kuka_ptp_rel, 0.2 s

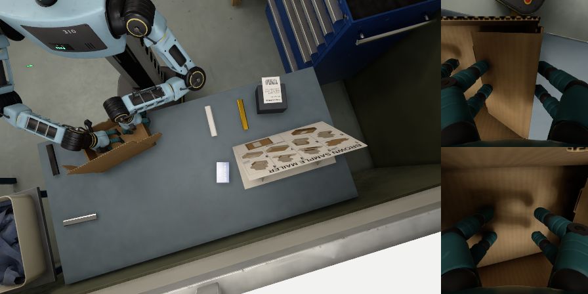R joints 51 20 -72 95 -115 85 131, 398 17 26, -11 24 -97, -42 87 26, 50, tips 19 -34 131, 19 33 131, -19 32 131, -19 -33 131. L joints 21 33 -43 129 42 -115 -3, 333 131 63, 1 0 -100, -44 90 0, 58, tips 18 34 131, 19 -40 131, -19 -40 131, -19 34 131. Torso joints 704. Base. Camera 570 475 1110, -13 0 -99, 2 100 0

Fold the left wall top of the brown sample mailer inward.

R: GRIP(56.6)
R: SET_thumb({thumb_x 0.0, thumb_y 1.1, thumb_z 0.2})
L: PTP_REL {A1 0.09, A2 3.12, A3 -0.68, A4 1.02, A5 1.67, A6 2.13, A7 0.76}
L: GRIP(47.5)
L: SET_thumb({thumb_x 0.0, thumb_y -5.1, thumb_z 0.0})
L: SET_index({index_x 0.0, index_y 0.1, index_z 0.9})
L: SET_middle({middle_x 0.0, middle_y -1.0, middle_z -0.7})
L: SET_ring({ring_x 0.0, ring_y -4.8, ring_z 0.0})
